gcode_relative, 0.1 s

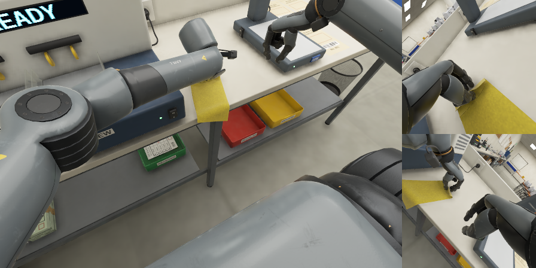R 469 -468 917, -1 0 -100, 97 26 -1, 4, tips 17 32 124, 25 61 125, 6 44 75, -13 40 67. L 596 -313 820, 3 -3 -100, -84 54 -4, 10, tips 17 -33 123, 25 -59 124, 6 -60 124, -13 -41 65. Head -28 56. Camera 113 -34 1272, 49 -26 -83, -47 -88 0

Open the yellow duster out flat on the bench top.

T1 G91 G1 X0.0 Y0.0 Z0.0 A0.0 B0.0 C0.0 S3.9
T2 G91 G1 X0.5 Y-0.4 Z-0.2 A0.1 B0.2 C0.1 S15.8
